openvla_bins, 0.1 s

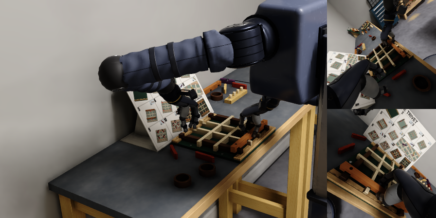R 328 94 1816, 5 91 42, -81 -21 54, 13, tips 15 33 124, 24 61 125, 6 61 125, -10 43 56, -22 42 51. L 90 62 1681, 6 92 40, -63 34 -70, 23, tips 15 -28 124, 24 -66 126, 6 -66 126, -10 -40 66, -21 -39 59. Base. Camera 866, -6 -92 -39

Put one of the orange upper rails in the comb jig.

128 129 128 128 128 128 0 127 127 128 128 128 128 128 128 128 128 128 128 128 128 128 128 128 128 128 128 128 63 128 128 128 128 128 128 128 128 128 128 128 128 128 128 128 128 128 128
